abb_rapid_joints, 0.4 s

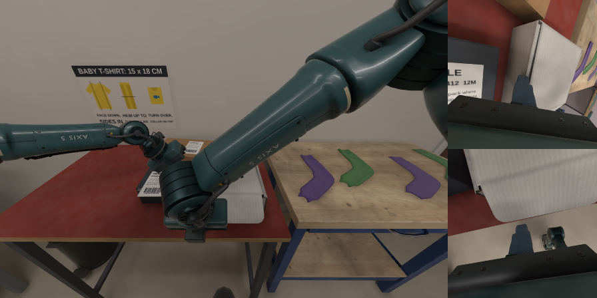R joints 132 -3 -114 117 -79 58 113, 327 49 83, 32 -1 -95, -1 -100 1, 0. L joints 110 47 -115 100 -61 45 41, 515 122 93, 20 -55 -81, -3 -83 55, 0. Torso joints 279. Base. Head 0 32. Camera 118 0 430, 85 0 -52, 0 -100 0
T_ROB_R: MoveAbsJ [131.7,-3.2,-114.3,117.5,-78.8,58.2,112.8], vmax, fine, tool0;
T_ROB_R: g_MoveTo 0.0;
T_ROB_L: MoveAbsJ [109.8,46.9,-115.4,99.7,-60.8,45.1,41.3], vmax, fine, tool0;
T_ROB_L: g_MoveTo 0.0;
Set_torso [279.4];
Set_base [0.0,0.0,0.0];
Set_head [0.0,31.6];

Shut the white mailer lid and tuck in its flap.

T_ROB_R: MoveAbsJ [129.4,-5.4,-118.2,117.0,-81.7,54.6,114.5], vmax, fine, tool0;
T_ROB_R: g_MoveTo 1.8;
T_ROB_L: MoveAbsJ [109.4,46.4,-116.0,99.7,-61.1,45.4,41.5], vmax, fine, tool0;
Set_torso [278.3];
Set_base [0.1,0.0,0.0];
Set_head [0.2,31.7];
